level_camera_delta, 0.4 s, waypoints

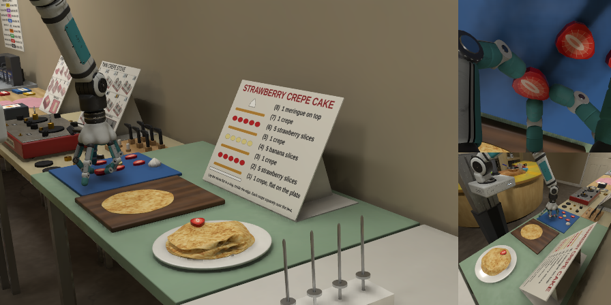R -393 515 1764, 1 100 0, 100 0 8, 32, tips 0 -27 132, 104 -34 136, 14 18 132, -13 18 132, -103 -33 138. Base. Camera 544, -2 26 97, 100 6 0

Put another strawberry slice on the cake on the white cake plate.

R505480490500500501498t500501499i498500501m499498500r502498500l501500500
